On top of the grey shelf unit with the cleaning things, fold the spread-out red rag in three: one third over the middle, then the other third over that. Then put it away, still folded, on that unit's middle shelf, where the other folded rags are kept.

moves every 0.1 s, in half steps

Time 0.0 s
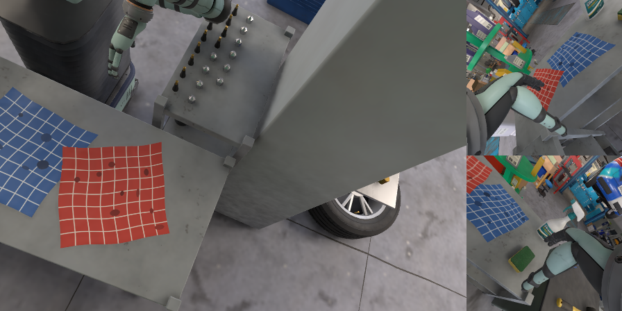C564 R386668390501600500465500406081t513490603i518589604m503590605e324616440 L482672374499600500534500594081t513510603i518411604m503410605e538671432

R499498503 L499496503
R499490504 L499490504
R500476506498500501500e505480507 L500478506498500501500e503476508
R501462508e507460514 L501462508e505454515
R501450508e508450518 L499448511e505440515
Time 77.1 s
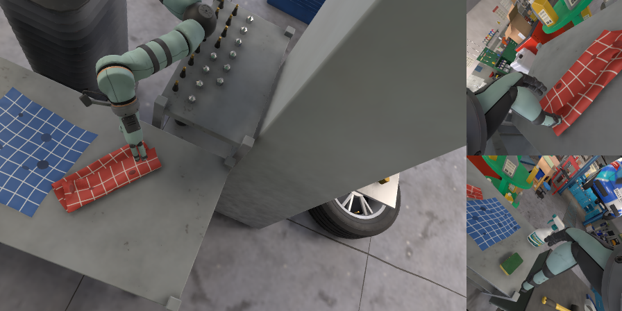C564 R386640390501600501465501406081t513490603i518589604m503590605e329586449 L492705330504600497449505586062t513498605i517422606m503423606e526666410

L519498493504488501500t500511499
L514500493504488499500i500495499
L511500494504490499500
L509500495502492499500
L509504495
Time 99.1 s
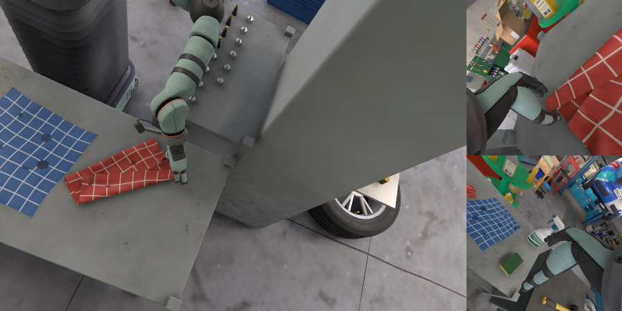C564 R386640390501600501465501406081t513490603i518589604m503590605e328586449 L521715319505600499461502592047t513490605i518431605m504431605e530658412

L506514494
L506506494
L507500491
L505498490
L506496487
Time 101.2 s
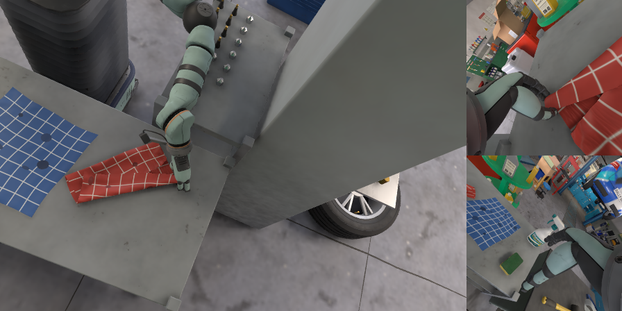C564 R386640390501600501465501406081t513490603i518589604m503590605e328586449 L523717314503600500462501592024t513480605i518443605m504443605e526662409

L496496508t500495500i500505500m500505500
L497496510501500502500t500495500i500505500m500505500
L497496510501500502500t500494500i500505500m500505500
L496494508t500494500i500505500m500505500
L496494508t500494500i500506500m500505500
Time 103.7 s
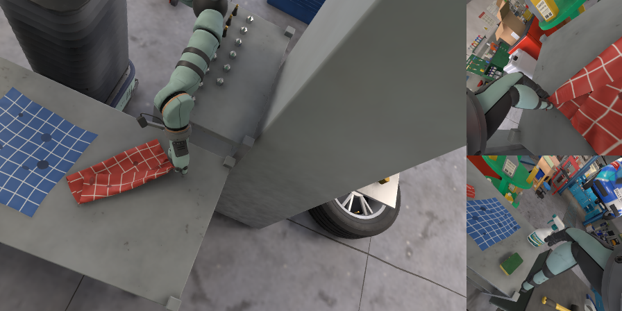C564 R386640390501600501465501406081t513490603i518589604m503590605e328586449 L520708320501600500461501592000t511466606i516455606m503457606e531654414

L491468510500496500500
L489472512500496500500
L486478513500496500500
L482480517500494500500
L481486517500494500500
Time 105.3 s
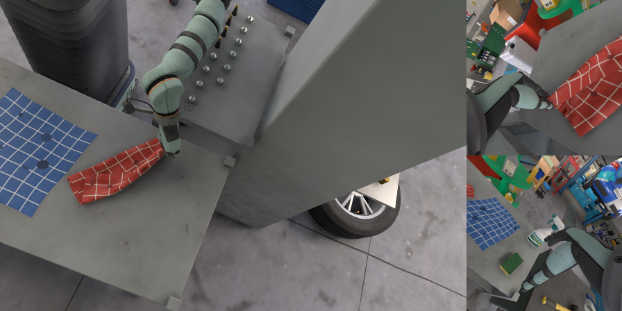C564 R386640390501600501465501406081t513490603i518589604m503590605e328586449 L512699329492599514452484586000t511466606i516455606m503458606e531646414

L491488516524500515500
L491492516526498514500
L488496519526498514500
L486496522524500513500t503481494
L492494513515500507500
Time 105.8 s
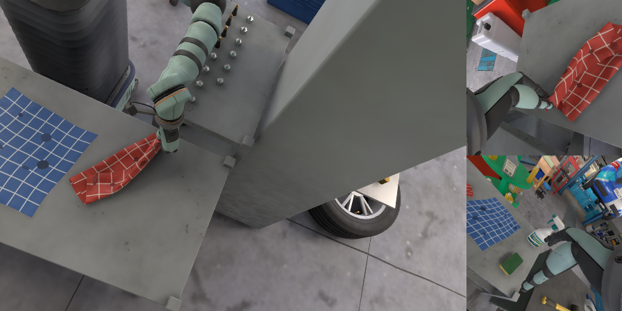C564 R386640390501600501465501406081t513490603i518589604m503590605e328586449 L509698334480591536455459579000t511466606i516455606m503457606e528648409

hold
Li501514495
hold
hold
Lm501505498
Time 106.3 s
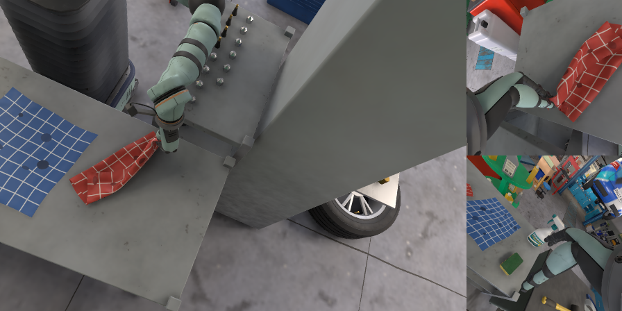C564 R386640390501600501465501406081t513490603i518589604m503590605e328586449 L509698334479591537455458579000t513466606i520456606m503460605e528648409

Lt501480493m501505498
L501498502i496513495
L516510490500498500500
L531522479500496500500
L534528476500494500500
L533530478498494501500
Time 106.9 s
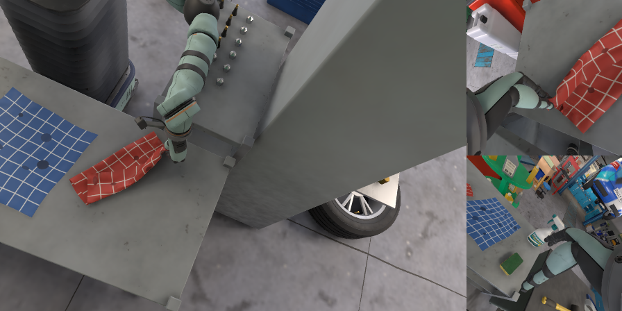C564 R386640390501600501465501406081t513490603i518589604m503590605e329586449 L515704329477590537453457577000t511467606i516456606m504461605e525653406

L527530480
L522530484499496498500
L520530485499496498500
L518528485499496498500
L513522489
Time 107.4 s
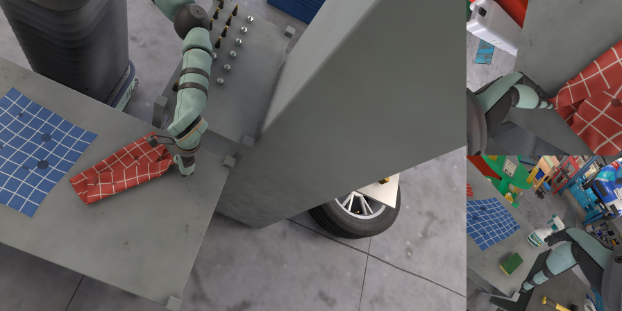C564 R386640390501600500465501406081t513490603i518589604m503590605e328586449 L521713324476590536450457575000t511467606i516456606m504461605e520659401

L512518492
L509514495
L505510496
hold
L501498504
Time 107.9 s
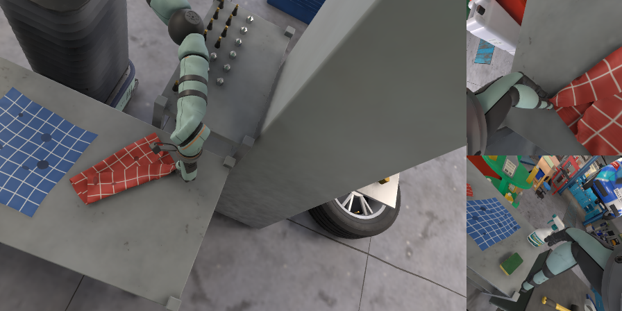C564 R386640390501600501465501406081t513490603i518589604m503590605e328586449 L523716322477591536450457576000t511467606i516456606m504461605e517662399

hold
hold
hold
L498496501
L500494500t502488497i501506498m500498500
L500494500t501505499i502493500m499489500
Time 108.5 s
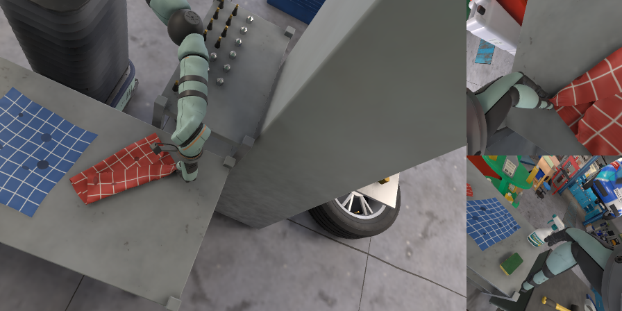C564 R386640390501600501465501406081t513490603i518589604m503590605e328586449 L523716321477591536450458576000t512467606i517456606m504459605e517662398

L500492500498498501500t501517499i501484500m500481500
L503486501492498496500t501516498i500482499m500483500
L503480501489500493500t500515498m500486500
L499480503489500491500t500507499i500494499
L499478503486500490500t500503500
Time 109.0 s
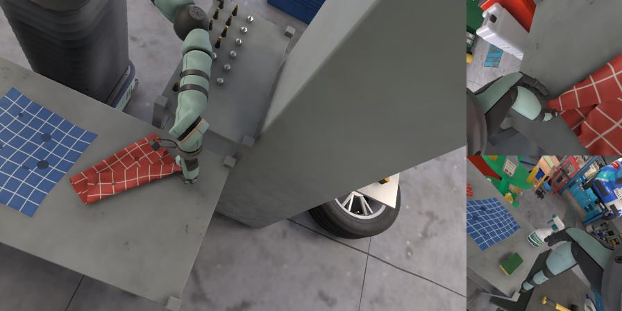C564 R386640390501600501465501406081t513490603i518589604m503590605e328586449 L524713321482594528447466578033t513484604i518438605m503438605e520660401

L496476506481500488500
L494474508478500484500
L494472513476500485500
L492474513476500487500
L493482509487502492500
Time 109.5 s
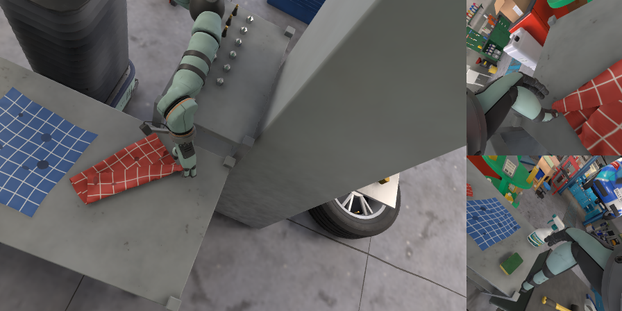C564 R386640391501600501465501406081t513490603i518589604m503590605e328586449 L523707322495600508445490583034t513484605i518438605m503437605e529653410

L498490505495500498500
L499496503
L499498503500500500500
L496496506
L479498524496492495500
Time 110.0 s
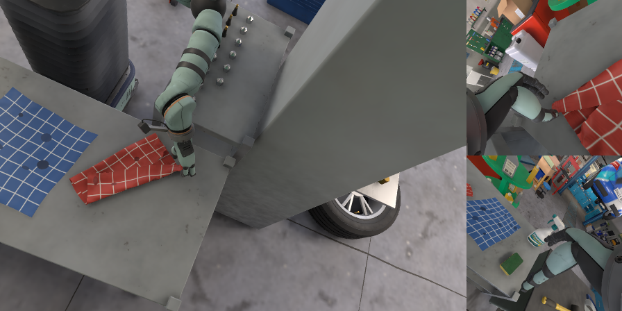C564 R386640390501600501465501406081t513490603i518589604m503590605e328586449 L522707323495600507444492582034t513484605i518438605m503437605e530652411

L464500542492484488500
L462500543491482486500
L467504535491482486500
L477512525492486490500
L484518516496490495500
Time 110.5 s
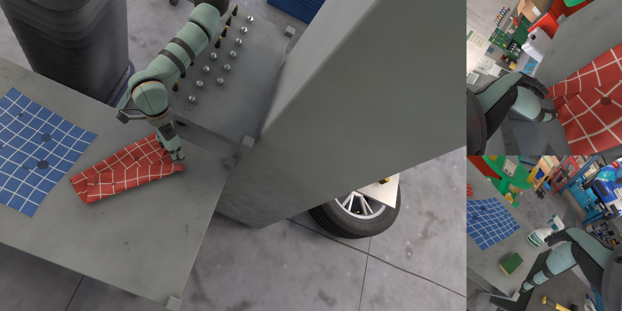C564 R386640390501600501465501406081t513490603i518589604m503590605e329586449 L514710331506600499432505573034t513484605i518438605m503437605e531650414

L491522511499494496500
L494522508499496496500
L496518506
L497514503
L499510503
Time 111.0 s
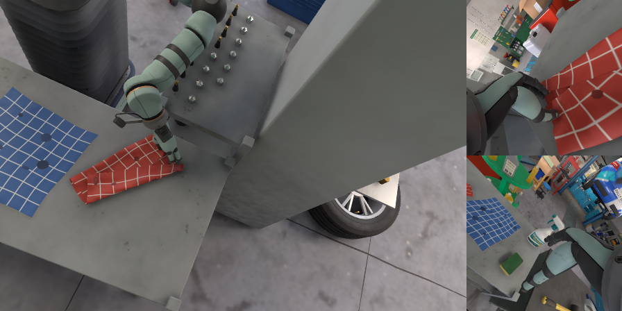C564 R386640390501600501465501406081t513490603i518589604m503590605e328586449 L513716332508600498430507571034t513484605i518438605m503437605e530654413

L499508503
hold
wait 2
L501500502
Lt501503500i500497500m500497500
L503502501501500502500t501510500i500492500m500492500
